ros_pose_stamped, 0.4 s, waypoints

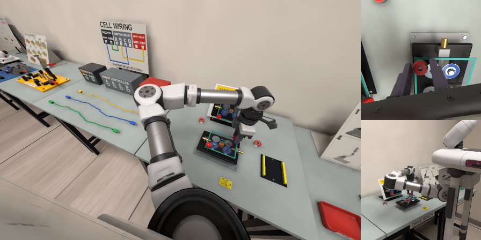R 636 -131 90, 0 1 -100, -100 -9 0, 31. Base. Camera 247 24 552, 66 20 -72, 29 -96 0
pose: {position: {x: 0.6358, y: -0.1311, z: 0.0898}, orientation: {x: -0.739, y: 0.674, z: 0.001, w: 0.003}}
gripper: {position: 0.0314}
base: {forward: 0.0000, left: 0.0000, turn_left: 0.000}

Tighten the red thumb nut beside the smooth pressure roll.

pose: {position: {x: 0.6361, y: -0.1310, z: 0.0901}, orientation: {x: -0.954, y: 0.301, z: 0.000, w: 0.002}}
base: {forward: -0.0001, left: 0.0000, turn_left: 0.000}
